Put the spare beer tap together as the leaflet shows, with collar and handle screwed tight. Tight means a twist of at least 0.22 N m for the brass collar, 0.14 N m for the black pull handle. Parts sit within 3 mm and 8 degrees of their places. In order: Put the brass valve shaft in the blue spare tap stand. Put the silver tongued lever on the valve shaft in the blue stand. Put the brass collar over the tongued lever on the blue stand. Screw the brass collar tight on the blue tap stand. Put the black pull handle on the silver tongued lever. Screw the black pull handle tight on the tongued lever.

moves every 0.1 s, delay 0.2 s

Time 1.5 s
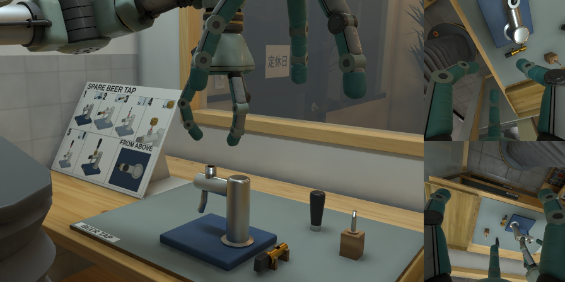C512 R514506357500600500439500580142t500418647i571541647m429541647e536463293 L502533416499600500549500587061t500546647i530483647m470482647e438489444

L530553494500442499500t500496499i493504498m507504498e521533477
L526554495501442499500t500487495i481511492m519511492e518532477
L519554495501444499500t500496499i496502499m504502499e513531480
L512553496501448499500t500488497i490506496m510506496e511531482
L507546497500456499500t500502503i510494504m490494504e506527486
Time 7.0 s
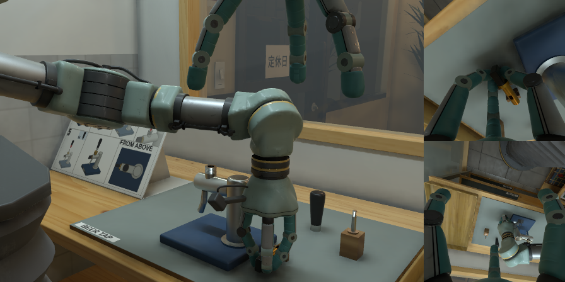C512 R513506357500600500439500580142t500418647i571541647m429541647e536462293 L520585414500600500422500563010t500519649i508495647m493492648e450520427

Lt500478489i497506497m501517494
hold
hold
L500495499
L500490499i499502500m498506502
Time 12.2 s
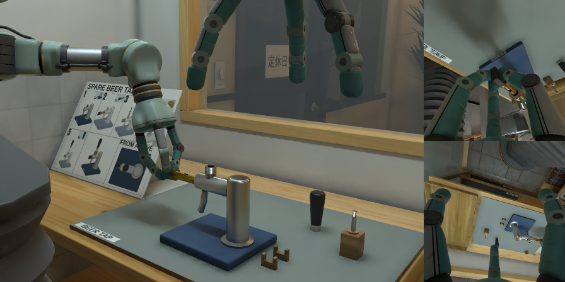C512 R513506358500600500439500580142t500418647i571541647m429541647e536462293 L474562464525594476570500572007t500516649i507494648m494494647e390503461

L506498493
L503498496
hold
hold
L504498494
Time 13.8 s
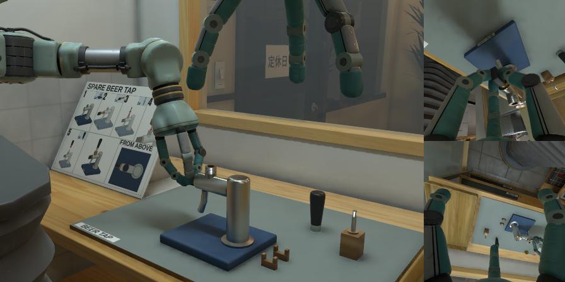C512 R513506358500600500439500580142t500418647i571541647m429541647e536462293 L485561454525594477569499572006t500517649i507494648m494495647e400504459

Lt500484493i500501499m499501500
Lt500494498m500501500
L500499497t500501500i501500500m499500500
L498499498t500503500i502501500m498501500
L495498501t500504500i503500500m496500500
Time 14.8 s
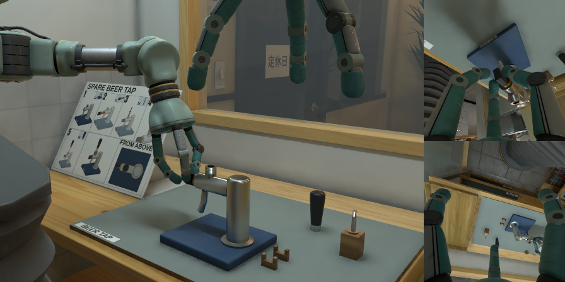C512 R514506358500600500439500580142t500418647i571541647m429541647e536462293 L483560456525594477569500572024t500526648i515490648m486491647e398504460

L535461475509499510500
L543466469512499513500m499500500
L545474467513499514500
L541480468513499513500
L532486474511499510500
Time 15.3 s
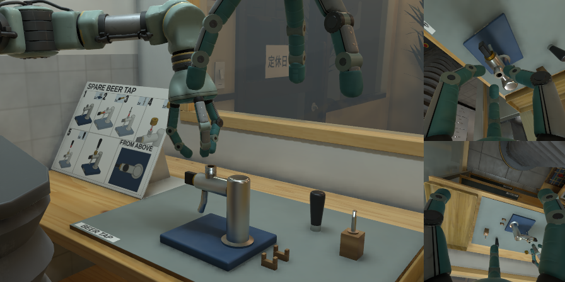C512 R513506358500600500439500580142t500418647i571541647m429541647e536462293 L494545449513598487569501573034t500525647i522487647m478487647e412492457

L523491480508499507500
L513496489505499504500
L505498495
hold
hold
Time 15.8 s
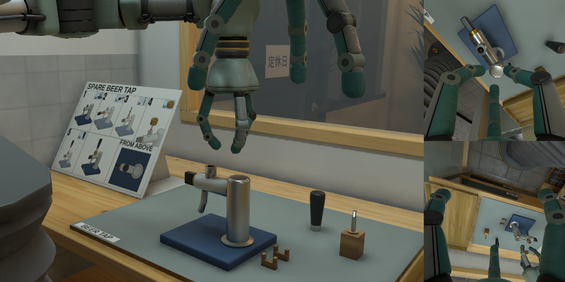C512 R514506357500600500439500580142t500418647i571541647m429541647e536462293 L506541441500600500567500574034t500525647i522487647m478487647e434483446

hold
hold
hold
L498499499
L498500500
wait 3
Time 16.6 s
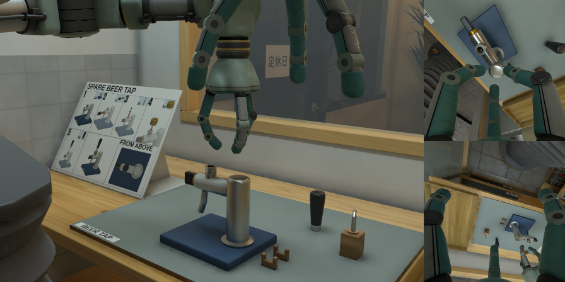C512 R514506357500600500439500580142t500418647i571541647m429541647e536462293 L506541441500600500567500574034t500525647i522487647m478487647e435483446

B501500499
B506503491
L499499499 B515509476
B526514460
B535518447
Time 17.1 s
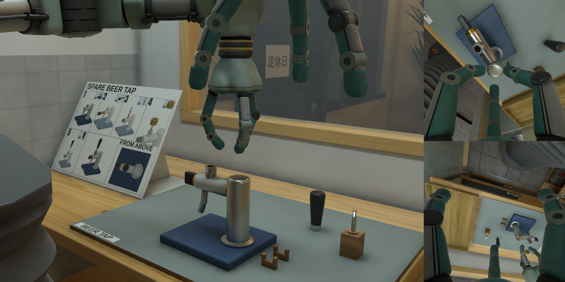C512 R515506356500600500441500581142t500418647i571541647m429541647e536462293 L508541440500600500569499573034t500525647i522487647m478487647e436483447

B542521439
B544522435
B542521437
B537519444
B530516455
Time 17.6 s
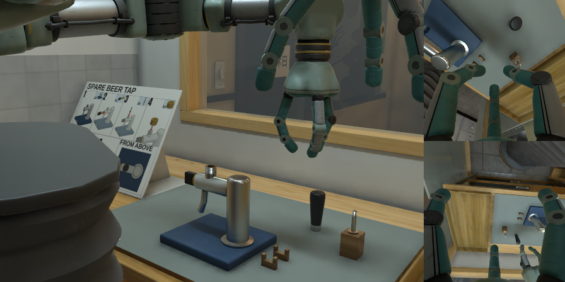C512 R532506355499600499459500591142t500418647i571541647m429541647e538463287 L543542438500600500583500556034t500525647i522487647m478487647e471483457

B520510469
B509504486
L497497498500500500500
hold
L498498499
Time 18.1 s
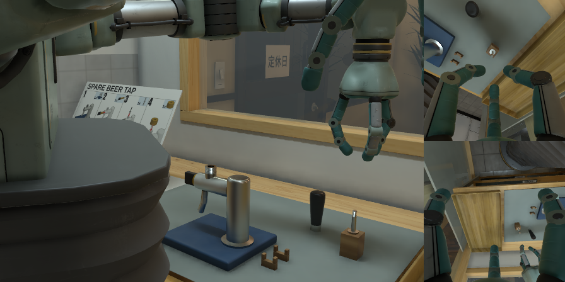C512 R541506351500600500471500596142t500418647i571541647m429541647e539462282 L562542432500600500589500546034t500525647i522487647m478487647e496483461

hold
hold
hold
hold
hold
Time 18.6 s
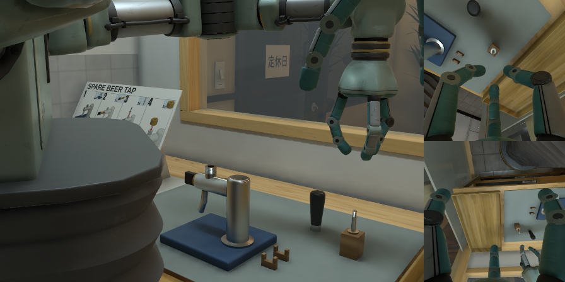C512 R540506351500600500471500596142t500418647i571541647m429541647e539462282 L561541432500600500589500546034t500525647i522487647m478487647e497483460

L497506499
L497517499
L496535500
L496546501
L496547501
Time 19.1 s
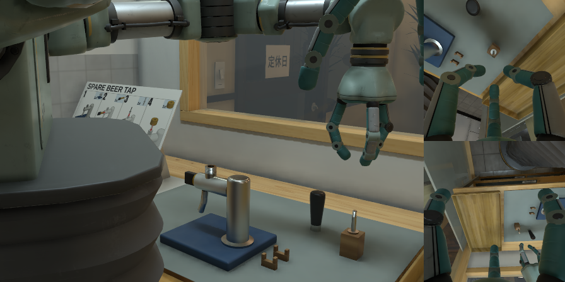C512 R540506351500600500470500596142t500418647i571541647m429541647e539462282 L561545431500600500589500546034t500525647i522487647m478487647e496485461

R499499500 L497538500
L498522499
hold
hold
hold
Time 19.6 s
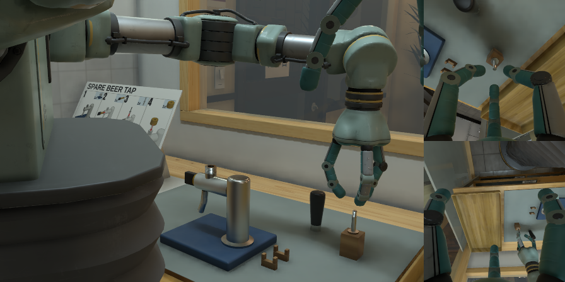C512 R540506351500600500470500596142t500418647i571541647m429541647e539462282 L560562432500600500589500546034t500525647i522487647m478487647e496495462

hold
L499511500t500495500i495503500m505503500
L499522500
L499531499t500495500
L499531499t500493497i491506496m509505496
L499525499t500499500i499501500m501501500
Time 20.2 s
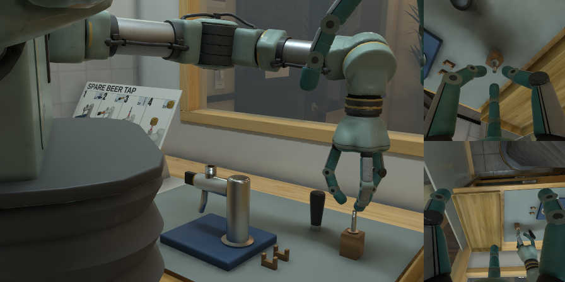C512 R540506351500600500470500596142t500418647i571541647m429541647e539462282 L560565432500600500589500546027t500522647i519489647m481489647e496498461

L498518500i501500500
L498509500
hold
hold
hold
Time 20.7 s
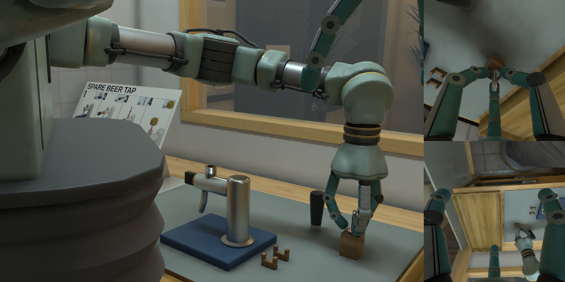C512 R540506351500600500471500596142t500418647i571541647m429541647e539462282 L560576431500600500589500546021t500519647i516491646m484491647e496505460

Lt500495500i496502500m505503500
hold
L499498499t500495500i496502500m505503500
Lt500495500i496502500m505503500
Lt500495500i496502500m505503500
L499498500t500495500i496502500m505503500
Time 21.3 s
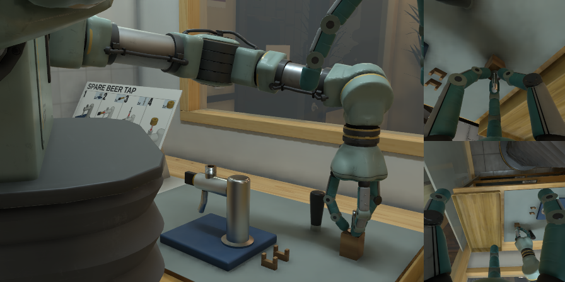C512 R540506351500600500470500596142t500418647i571541647m429541647e539462282 L560576431500600500589500546013t500514647i513493647m488493647e496505460

Lt500498500i495503500m506503499
L499498501t500497499i497502499m503502498
L499493501t500494496i493504495m508504495
L499486500t500490494i488507492m512506492
L499474500t500489494i487508491m514508491
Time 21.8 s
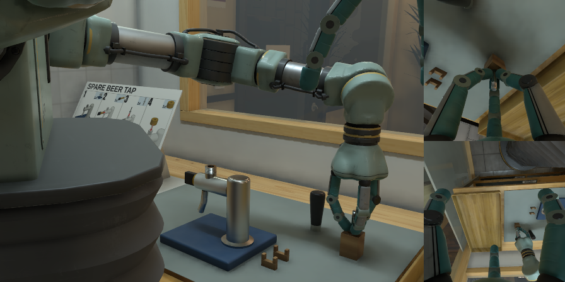C512 R540506351500600500470500596142t500418647i571541647m429541647e539462282 L560576431500600500589500546005t500511648i510494648m492496648e497505460

L499466500
L499464501
L499469500
L498480500
hold
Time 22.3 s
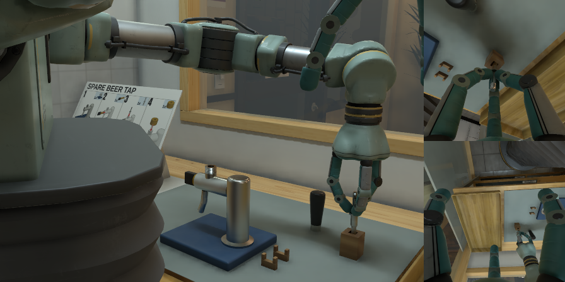C512 R540506351500600500471500596142t500418647i571541647m429541647e539462282 L560566431500600500589500546004t500509646i511494647m492495647e496498461

hold
hold
L493487501500492500500
L484475503499483500500
L467464508498471499500
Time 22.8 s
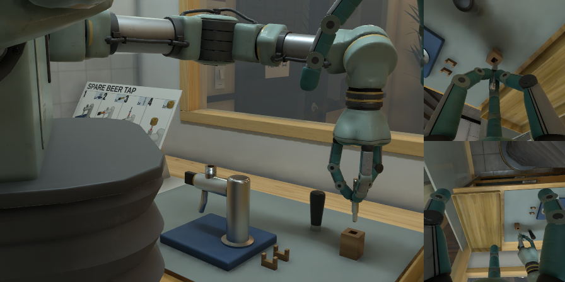C512 R540506351500600500470500596142t500418647i571541647m429541647e539462282 L560561432500600500589500546004t500509646i511494647m492495647e496495462

L451461512498463499500
L439463515498458499500
L434467516497456500500
L432472516497455501500e451503539
L431476517497455501500
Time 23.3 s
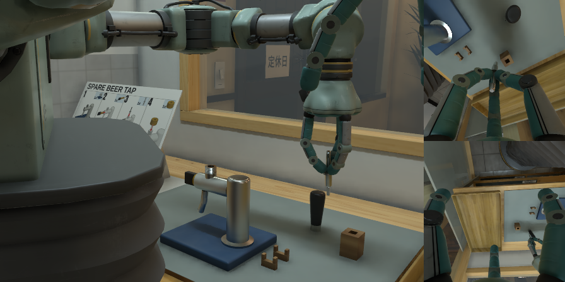C512 R540506351500600500470500596142t500418647i571541647m429541647e539462282 L546548435502600498562500579004t500509646i511494647m493495647e485490474

L431479517497456502500
L431482516496456502500
L434486514496458502500
L439491513497461502500
L451498510497469502500
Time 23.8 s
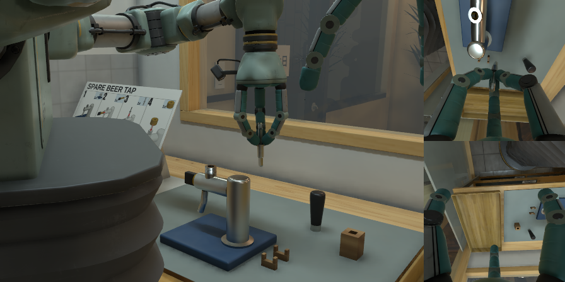C512 R540506351500600500470500596142t500418647i571541647m429541647e539462282 L516538442504600495499505600004t500509646i511494647m493495647e461491490

L465503507498476502500
L480504503498486502500
L491502501
hold
hold
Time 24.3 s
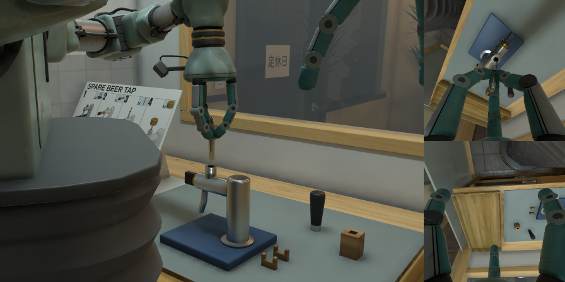C512 R540506351500600500470500596142t500418647i571541647m429541647e539462282 L496537447505600493456508589004t500509646i511494647m493495647e443494496

hold
hold
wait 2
L500498498
hold
hold
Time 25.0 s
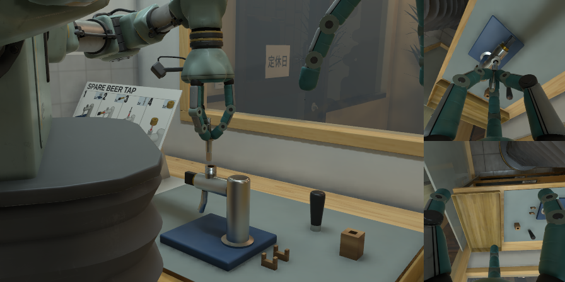C512 R540506351500600500470500596142t500418647i571541647m429541647e539462282 L496537447504600492454509589004t500509646i511494647m493495647e442495497

hold
L500501499500499499500
L500504500500498499500
L501506500
L500507500
L500508499
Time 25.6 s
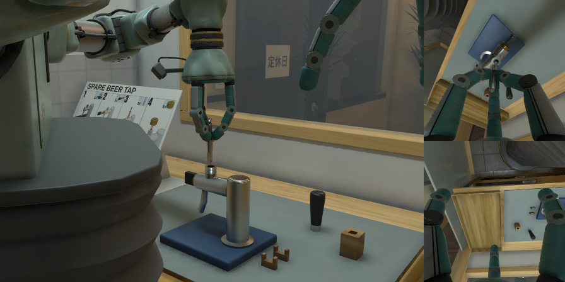C512 R540506351500600500470500596142t500418647i571541647m429541647e539462282 L496538447505600492454509588004t500509646i511494647m493495647e442495497

L499509499
L499506499
L499503499
hold
hold
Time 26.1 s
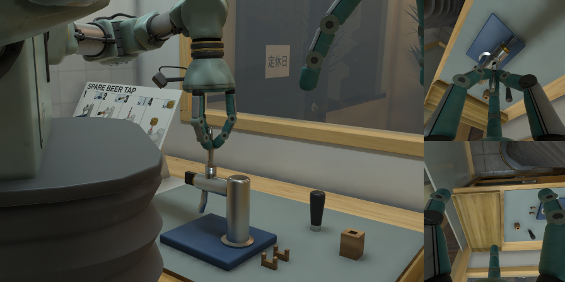C512 R540506351500600500470500596142t500418647i571541647m429541647e539462282 L497542447505600492453509588004t500509646i511494647m493495647e442497497

hold
L499505499
L499511499
L499516499
L499516499
L499513499
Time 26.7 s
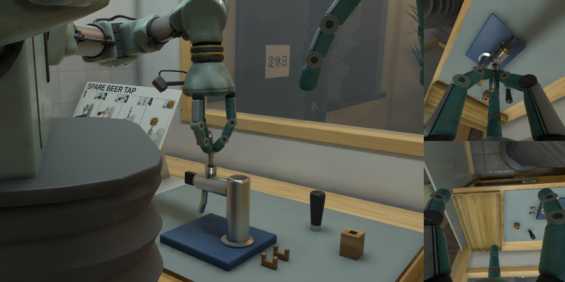C512 R540506351500600500470500596142t500418647i571541647m429541647e539462282 L497544447505600492453509588004t500509646i511494647m493495647e441498497

L499509499
hold
hold
hold
Lt500491495i487507492m513508491
